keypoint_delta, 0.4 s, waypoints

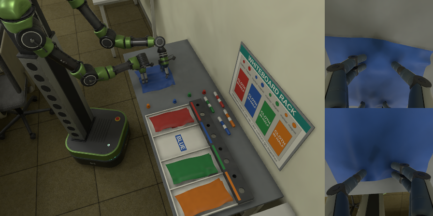R -202 1212 1229, 0 100 -1, 31 -1 -95, 55, tips 0 -37 145, 12 35 147, -12 35 147. L -48 1212 1277, 0 100 1, 31 2 -95, 55, tips 0 37 145, 12 -35 146, -12 -36 146. Base. Camera 1227, -4 78 62, 100 6 0

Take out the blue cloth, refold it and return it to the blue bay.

R500507500500500504502500495t500500500i500501500m500500500 L500506500499501504502501496t500500500i500500500m500500500 B500500500
